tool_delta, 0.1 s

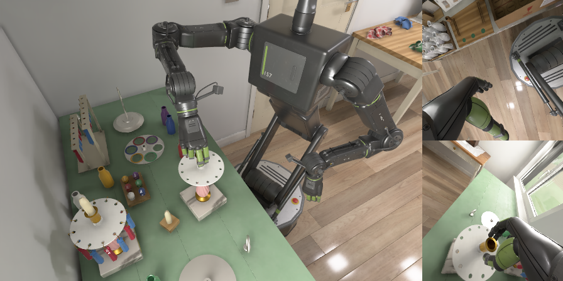R -42 602 506, 0 100 1, 29 1 -96, 36, tips 15 21 124, 24 72 125, 6 72 125, -10 40 66, -22 39 59. L 439 932 616, 60 62 50, 31 -76 58, 96, tips 15 12 123, 21 -106 124, 4 -106 125, -13 -107 122, -28 -104 102. Base. Camera 1630, -1 73 69, 100 1 0

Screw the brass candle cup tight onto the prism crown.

R501501500500500457501t500500500i500500500m500500500r500500500l501500500 L500500500 B500500500
